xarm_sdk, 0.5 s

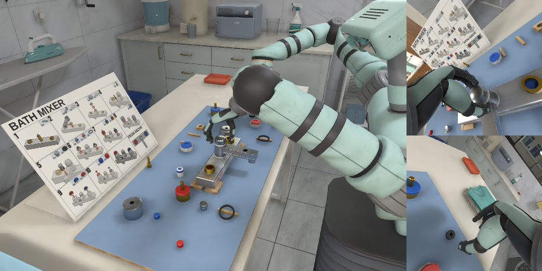R 540 -371 111, 0 0 -100, 31 -95 0, 33, tips 12 8 104, 12 70 106, 5 37 62. L 547 -3 109, 0 -1 -100, -94 -34 1, 46, tips 13 -10 105, 20 -68 106, 6 -68 106. Base. Camera 264 759 587, 36 -79 -50, -92 -40 -3
right.set_servo_cartesian([540.5, -371.4, 110.9, 180.0, -0.1, 18.0])
right.set_gripper_position(343)
right.move_thumb(12.2, 8.5, 104.2)
right.move_index(12.2, 70.5, 105.7)
right.move_middle(5.4, 36.7, 62.1)
left.set_servo_cartesian([547.2, -2.6, 108.6, 179.6, -0.3, -70.1])
left.set_gripper_position(481)
left.move_thumb(12.8, -10.2, 104.6)
left.move_index(20.0, -68.4, 105.7)
left.move_middle(5.6, -68.5, 105.6)
base.move(0.0, 0.0, 0.0)

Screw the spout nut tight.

right.set_servo_cartesian([540.7, -371.5, 110.7, 180.0, -0.1, 18.0])
right.set_gripper_position(346)
right.move_thumb(12.3, 8.8, 104.1)
right.move_index(12.3, 70.6, 105.7)
right.move_middle(5.5, 36.8, 61.3)
left.set_servo_cartesian([548.2, -4.3, 109.1, 180.0, 0.0, -37.3])
left.set_gripper_position(480)
left.move_thumb(12.6, -10.3, 104.6)
left.move_middle(5.6, -68.4, 105.6)
